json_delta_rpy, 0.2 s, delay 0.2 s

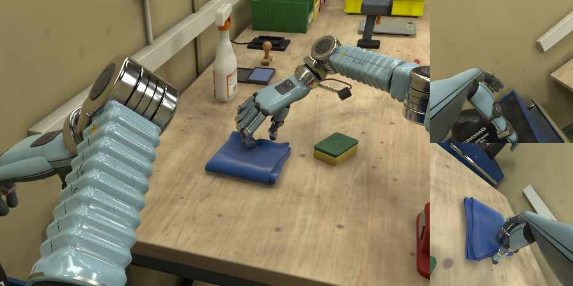R 481 -597 39, 15 -14 -98, 71 71 0, 40, tips 16 61 129, 25 121 127, 6 115 127, -11 116 122, -28 119 107. L 619 -16 228, 0 0 -100, -100 0 0, 108, tips 16 -23 126, 25 -155 127, 6 -155 127, -11 -156 122, -28 -156 103. Camera 234 366 605, 31 -81 -50, -94 -34 -4

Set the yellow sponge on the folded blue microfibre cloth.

{"right": {"position": {"x": -12.4, "y": -4.2, "z": 19.7}, "rotation": {"roll": 1.6, "pitch": 1.6, "yaw": -5.2}, "grip": 0.48, "thumb": {"thumb_x": 1.1, "thumb_y": -4.3, "thumb_z": 0.3}, "index": {"index_x": 0.0, "index_y": 4.4, "index_z": 0.0}, "middle": {"middle_x": 0.0, "middle_y": 4.9, "middle_z": 0.0}, "ring": {"ring_x": 0.0, "ring_y": 5.2, "ring_z": 0.0}, "little": {"little_x": -0.1, "little_y": 4.7, "little_z": -0.9}}, "left": {"position": {"x": 0.0, "y": -0.1, "z": 0.0}}}
